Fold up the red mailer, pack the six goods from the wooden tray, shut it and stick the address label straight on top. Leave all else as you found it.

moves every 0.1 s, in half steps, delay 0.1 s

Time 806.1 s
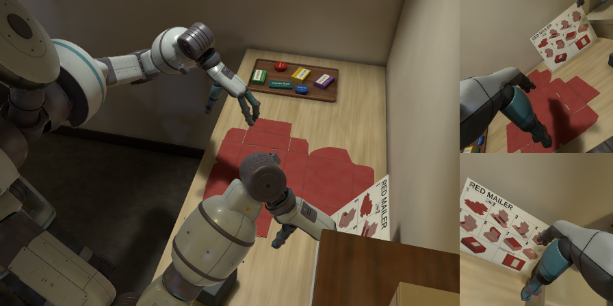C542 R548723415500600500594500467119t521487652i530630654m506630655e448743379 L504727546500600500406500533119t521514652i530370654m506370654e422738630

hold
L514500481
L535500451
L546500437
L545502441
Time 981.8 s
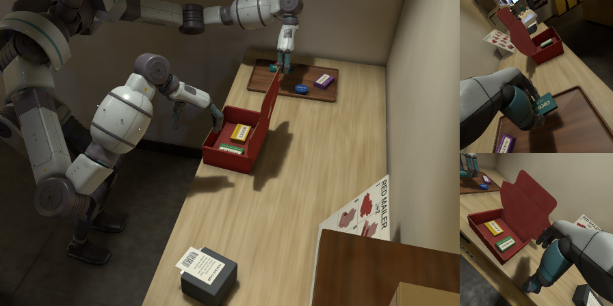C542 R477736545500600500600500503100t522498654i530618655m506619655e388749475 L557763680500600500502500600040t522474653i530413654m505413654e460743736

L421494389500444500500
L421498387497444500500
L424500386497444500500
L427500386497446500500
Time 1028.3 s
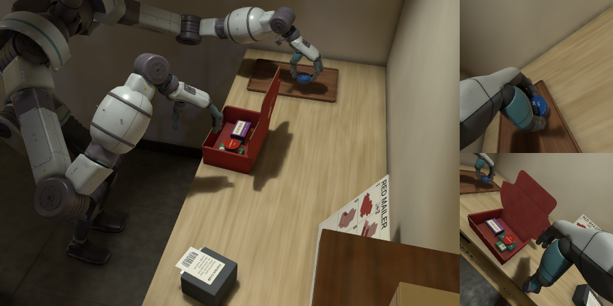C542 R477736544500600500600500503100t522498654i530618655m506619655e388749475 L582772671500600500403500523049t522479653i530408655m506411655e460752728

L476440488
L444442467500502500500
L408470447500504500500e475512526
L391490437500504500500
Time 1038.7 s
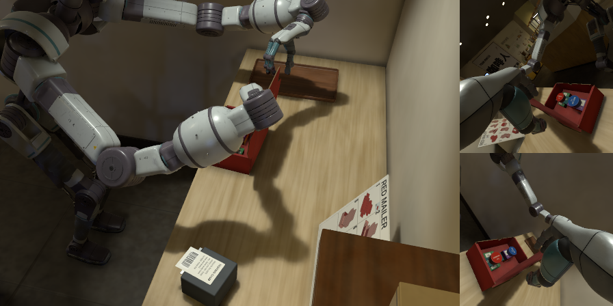C542 R523726543518590540477464591064t521515653i530600655m506600655e427737496 L547727609491590457577533554065t521484653i530399654m506399654e485721693

R495580509499502502500 L491578498502498501500
R489550506501520508500 L492546503505480512500
R485516505503538515500 L493512508509462523500
R481494510496548510500 L483490507509450513500
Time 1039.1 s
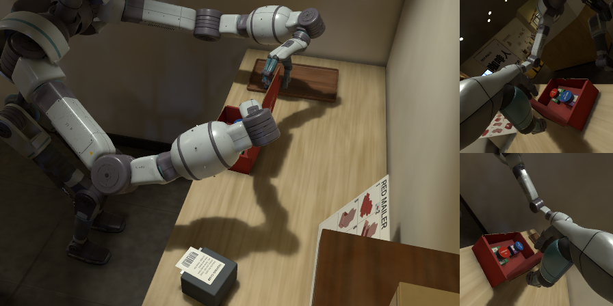C542 R522740544517591538491463592065t521515653i530600655m506600655e420745494 L546740609489591459567537564065t521484653i530399654m506399654e481730698

R479490519490552499500 L470488501508446497500
R481490528484552491500 L463488494507446485500m500501500e454546595
R484494534479552487500 L464492487507446480500e455536585
R489498543478550489500 L464496474510446477500
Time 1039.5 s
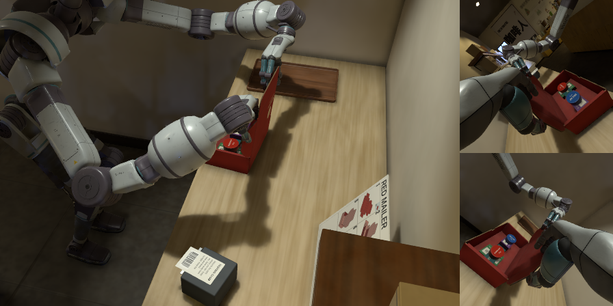C542 R519739548529593522521472594067t520513653i530600655m506600655e410749488 L541739609507593465543529585067t520487653i530399654m506400654e475736712

R492500552478550489500t502503501m499501500 L462498464511446475500t502497500
R502500562485548493500t502504501 L461498448509448481500
R508498565491544495500t503506501 L464498440504454490500t502495500
R509498545497526497500t502504500i500499500m500499500 L477498456500472497500t502494500
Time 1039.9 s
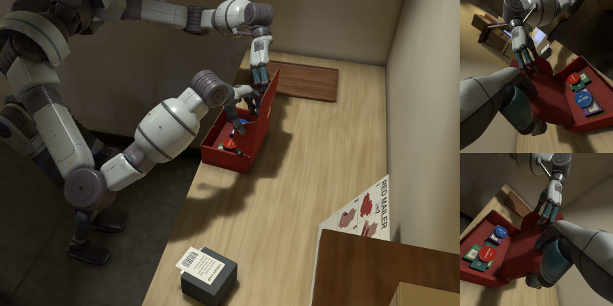C542 R519739559537593495554483582068t520512654i530600655m506601655e407750486 L534739600532593482508517598068t521488653i530399654m506400654e470738722

R505498512500510500500t502506500i500496500m500498500 L496498486
R501490469508496509500t501510499i500493499m500496499 L519492524499504510500t502495500m500498500
R497482436516492519500t501511499 L536482553500510524500m500498500
R499466422522500527500t500500499i500504500m500502500 L547464562500500534500
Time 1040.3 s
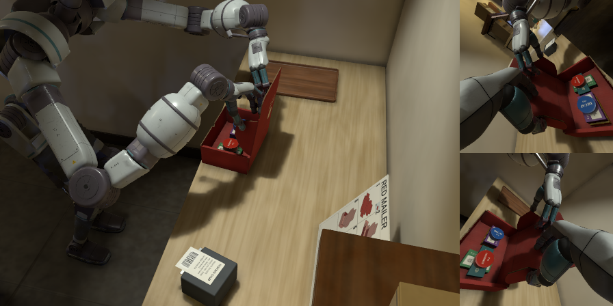C542 R519737555531595499556483581056t521520653i530594654m506597654e407747485 L536737603525595482506517598064t522483653i530399654m506399654e471736722

R501456429525512532500t500495500 L544454556502488541500
R488452447525522535500m500504501 L523454549503478545500
R470460464524526539500 L499458547505474546500t499502500
R460464473526528541500t500499500m500502500 L485462545505472546500
